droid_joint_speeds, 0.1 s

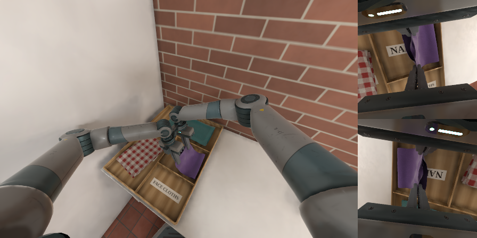R joints 79 5 -113 72 89 -81 -80, 588 -38 880, -15 -25 -96, 49 82 -29, 4. L joints 58 27 -84 102 72 -76 42, 488 21 880, -15 -25 -96, -49 -82 29, 3. Torso joints 857. Base. Head 2 45. Camera 138 2 1584, 70 2 -71, 3 -100 0

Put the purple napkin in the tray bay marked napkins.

[-0.13, -0.30, -0.04, -0.53, 0.02, -0.13, -0.23, 1.00, -0.10, 0.10, 0.05, -0.18, 0.13, 0.14, -0.29, 1.00, 0.000, 0.000, 0.000, 0.00, 0.00, 0.00]
